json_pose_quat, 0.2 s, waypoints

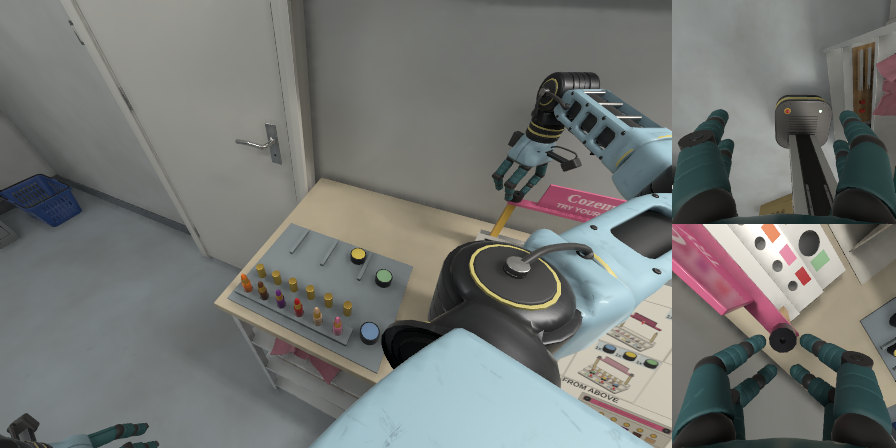R 110 -734 219, 0 0 -100, 43 90 0, 34, tips 18 -26 131, 19 24 131, -19 14 128, -19 -16 129. L 383 149 62, 0 0 -100, 0 -100 0, 112, tips 19 66 131, 19 -66 131, -19 -66 131, -19 66 131. Base. Head -50 45. Camera 104 -65 612, 45 -55 -70, -77 -64 0
{"right": {"position": [0.110, -0.734, 0.219], "rotation": [0.002, 0.221, 0.975, -0.001], "gripper": 0.034, "thumb": [0.018, -0.026, 0.131], "index": [0.019, 0.024, 0.131], "middle": [-0.019, 0.014, 0.128], "ring": [-0.019, -0.016, 0.129]}, "left": {"position": [0.383, 0.149, 0.062], "rotation": [0.000, -1.000, 0.000, 0.001], "gripper": 0.112, "thumb": [0.019, 0.066, 0.131], "index": [0.019, -0.066, 0.131], "middle": [-0.019, -0.066, 0.131], "ring": [-0.019, 0.066, 0.131]}, "base": [0.000, 0.000, 0.000], "head": [-0.880, 0.778]}

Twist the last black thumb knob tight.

{"right": {"position": [0.111, -0.723, 0.219], "rotation": [0.002, -0.086, 0.996, 0.001], "gripper": 0.037, "thumb": [0.018, -0.026, 0.132], "index": [0.019, 0.026, 0.131], "middle": [-0.019, 0.025, 0.130], "ring": [-0.019, -0.024, 0.131]}}
